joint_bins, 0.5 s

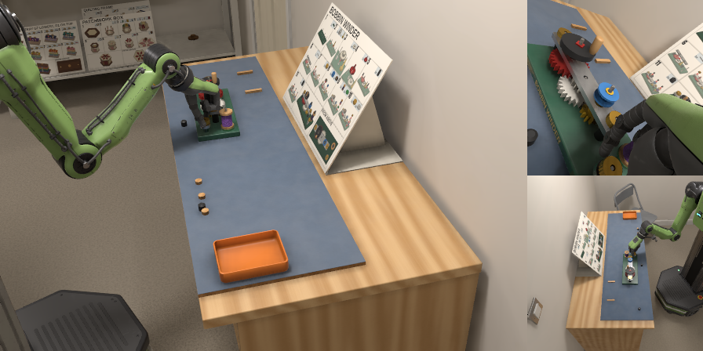R joints 14 -5 115 -93 -10, 519 -124 62, 0 -3 -100, 99 16 0, 7, tips 0 31 124, 29 62 125, 6 45 70, -10 41 62. Torso joints 700. Base. Camera -99 -1353 780, 45 70 -55, 82 -57 -6

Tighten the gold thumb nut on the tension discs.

128 128 128 128 128 0 141 136 127 121 118 125 128 128 128 128 128 128 128 128 128 128
